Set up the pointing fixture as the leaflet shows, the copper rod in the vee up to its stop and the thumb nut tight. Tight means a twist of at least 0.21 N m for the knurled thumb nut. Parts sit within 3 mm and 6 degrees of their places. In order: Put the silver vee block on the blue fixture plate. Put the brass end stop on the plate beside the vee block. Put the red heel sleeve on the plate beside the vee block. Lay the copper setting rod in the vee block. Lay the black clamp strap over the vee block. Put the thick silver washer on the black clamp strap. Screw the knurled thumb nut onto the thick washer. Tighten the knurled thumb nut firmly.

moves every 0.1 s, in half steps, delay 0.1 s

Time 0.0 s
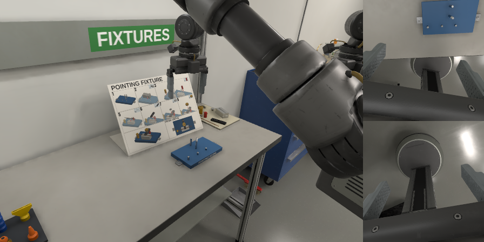C527 R622561413500600500589500546110e674470445 L509569436500600500589500546110e505487374

hold
B502500503
B506500512
B511500525
L494502500 B517501538
B522501549
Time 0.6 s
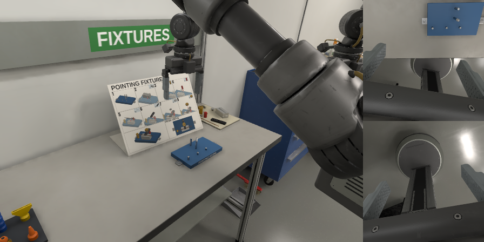C527 R617561416500600500587500550110e669470449 L503568432500600500586500550110e502487372

R492500500 B526501557
B530502565
L500500498 B533502572
B535502575
B535503577
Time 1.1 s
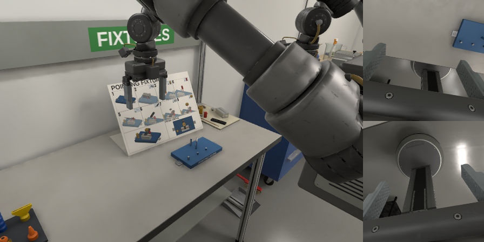C527 R589561423500600500572500569110e634470467 L474569412500600500572500569110e489487354

B535503578
B534502572
B532502567
B530502565
B525502555
